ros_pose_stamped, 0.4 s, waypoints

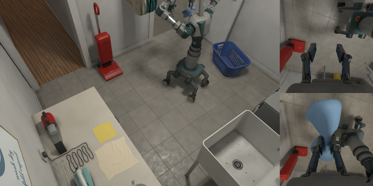R 360 -363 938, -1 0 -100, -100 0 1, 16. L 435 -24 924, 0 0 -100, -100 0 0, 54. Base. Camera -719 1889 2310, 39 -46 -80, -76 -65 0
right_pose: {position: {x: 0.3599, y: -0.3627, z: 0.9379}, orientation: {x: 0.706, y: -0.708, z: -0.004, w: 0.003}}
right_gripper: {position: 0.0156}
left_pose: {position: {x: 0.4353, y: -0.0241, z: 0.9241}, orientation: {x: 0.707, y: -0.708, z: 0.000, w: 0.003}}
left_gripper: {position: 0.0543}
base: {forward: 0.0000, left: 0.0000, turn_left: 0.000}

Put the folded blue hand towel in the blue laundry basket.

right_pose: {position: {x: 0.3589, y: -0.3631, z: 0.9383}, orientation: {x: 0.702, y: -0.713, z: -0.002, w: 0.004}}
right_gripper: {position: 0.0083}
left_pose: {position: {x: 0.4341, y: -0.0244, z: 0.9247}, orientation: {x: 0.707, y: -0.708, z: 0.002, w: 0.003}}
base: {forward: -0.0465, left: -0.1117, turn_left: -0.226}
